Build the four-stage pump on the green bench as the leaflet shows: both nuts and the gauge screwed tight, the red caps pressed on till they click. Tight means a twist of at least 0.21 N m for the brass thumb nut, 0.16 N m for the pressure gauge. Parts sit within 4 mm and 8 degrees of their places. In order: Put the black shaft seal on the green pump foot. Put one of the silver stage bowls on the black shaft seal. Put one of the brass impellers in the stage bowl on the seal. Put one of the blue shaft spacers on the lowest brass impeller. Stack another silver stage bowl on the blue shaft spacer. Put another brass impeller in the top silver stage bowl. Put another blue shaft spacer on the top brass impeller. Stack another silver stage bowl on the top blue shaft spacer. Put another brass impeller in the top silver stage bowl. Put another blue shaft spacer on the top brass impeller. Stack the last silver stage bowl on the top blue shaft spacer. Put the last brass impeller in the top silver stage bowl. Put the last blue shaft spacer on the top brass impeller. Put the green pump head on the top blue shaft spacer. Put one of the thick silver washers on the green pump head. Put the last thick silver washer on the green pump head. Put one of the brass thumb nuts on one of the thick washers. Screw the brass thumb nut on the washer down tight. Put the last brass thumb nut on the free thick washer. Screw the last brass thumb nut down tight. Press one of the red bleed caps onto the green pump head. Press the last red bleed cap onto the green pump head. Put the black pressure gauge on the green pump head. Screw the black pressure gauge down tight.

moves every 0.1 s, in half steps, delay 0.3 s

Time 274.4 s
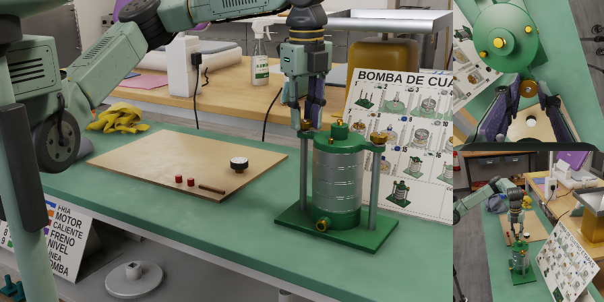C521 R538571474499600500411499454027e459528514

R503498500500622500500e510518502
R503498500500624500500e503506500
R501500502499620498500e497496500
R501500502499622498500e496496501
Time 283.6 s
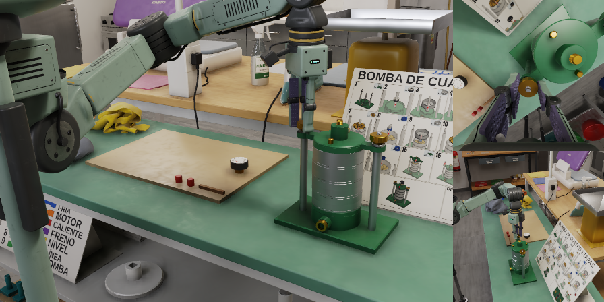C521 R538572474499600500524500403028e462536516

R504500505500560500500
R505500503502574499500
R504498502500570497500
R504498502500546497500
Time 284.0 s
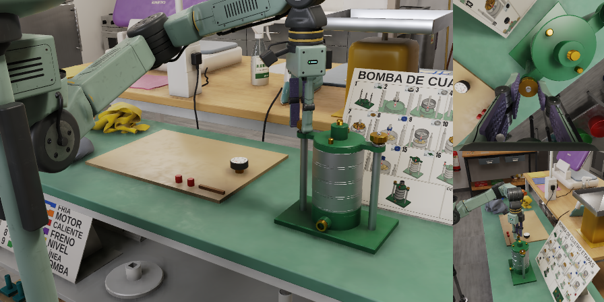C521 R538572474499600500511500401027e463537516

hold
R504498502502508499500
hold
hold
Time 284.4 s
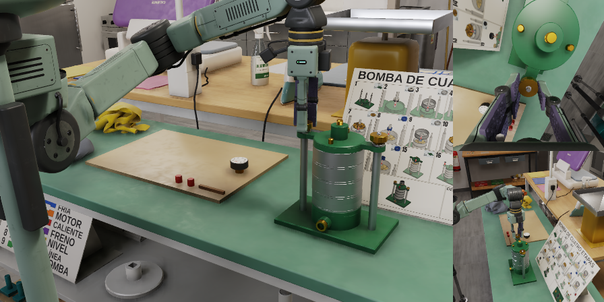C521 R538572474500600500468500405027e464540516

R504498502500504497515
hold
R501500502500502500500
hold
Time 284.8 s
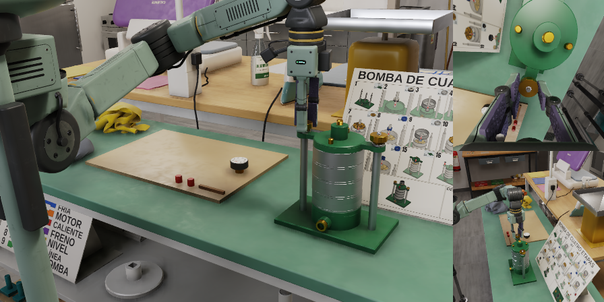C521 R538572474499600500466500406027e464540516

hold
hold
R500472500
R496446501500498500492
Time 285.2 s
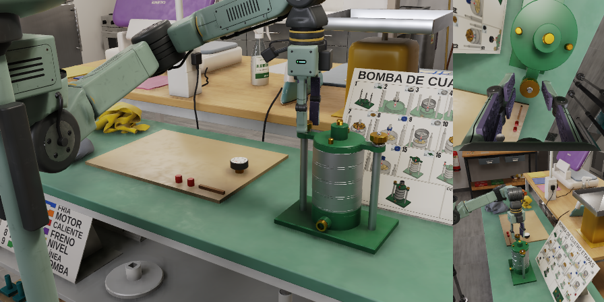C521 R539572475500600500465500406043e464540516

R472438514500494500500
R444450533500488500500
R422472550500482500500
R410492558500480500500e404496539
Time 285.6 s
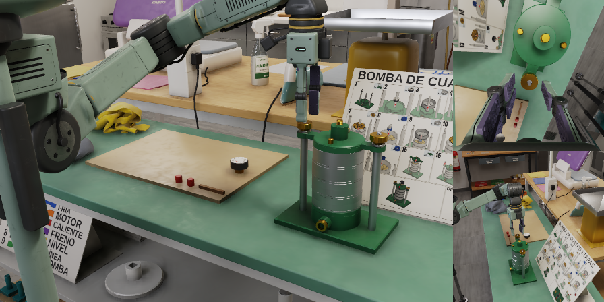C521 R538566475500600500465500406042e464537515

R407508558500478500500e384484535
R407520558500478503500e383488528
R412534554500478503500e393512527
R417546551498478501500e401530523
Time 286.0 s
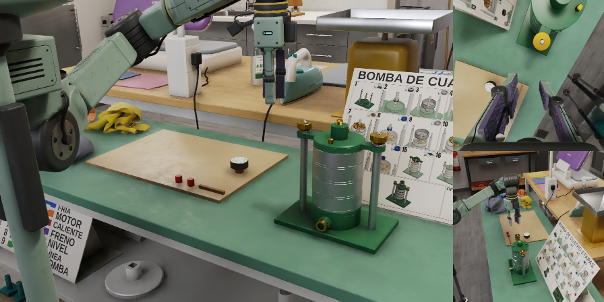C521 R521560485501600500478500402034e449535521

R422556547498478501500e397520513
R423562546500480503500e394510503
R426566546501480502500e398520499
R429570549500480500500e402536498
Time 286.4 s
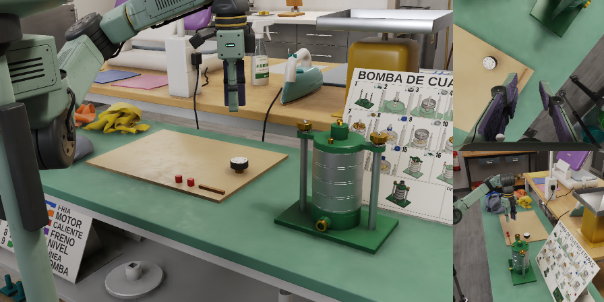C521 R502568496501600500494500400034e425536527

R430570548498480501500e412550497
R427572548498480501500e411548490
R426572543500478500500e410548483
R432566538501480502500
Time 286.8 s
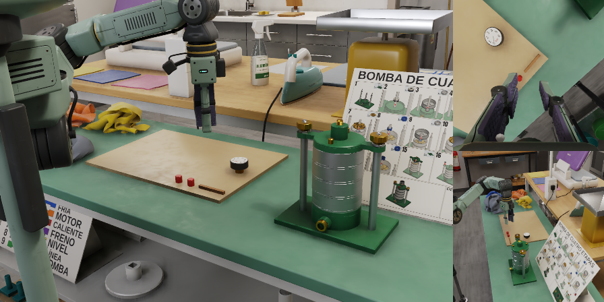C521 R489580505501600500507500400034e404541527

R447562528501486502500
R466558519500490500500
R483552507
R493544501
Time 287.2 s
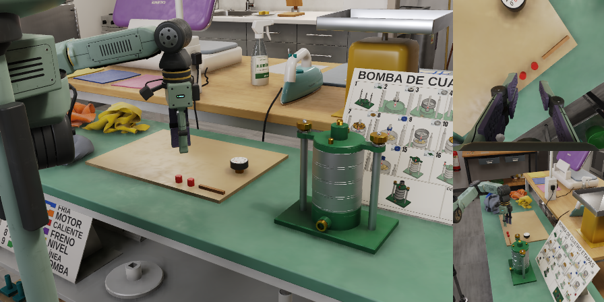C521 R472597515500600500524500403035e385552524

R500524500
hold
R500500500
hold
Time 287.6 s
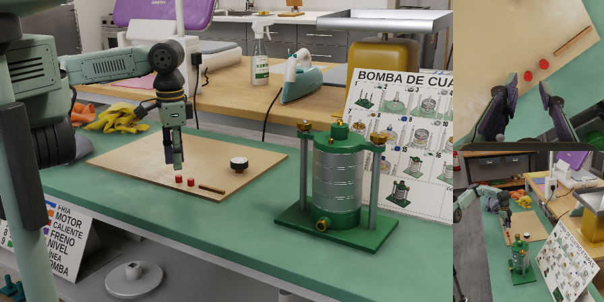C521 R468607517500600500527500404034e379559522

R500504500
R502520499
R504538499
R504538499
R503530500
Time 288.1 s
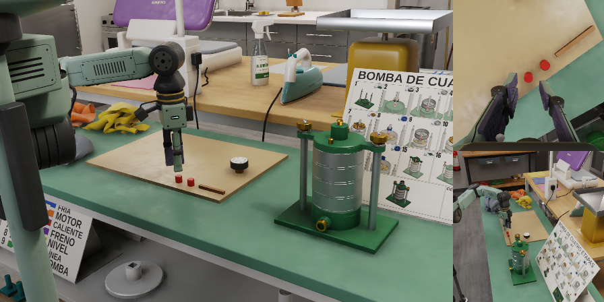C521 R468609517500600500527500404035e379559522

hold
R498504501
hold
R500500500500500500473
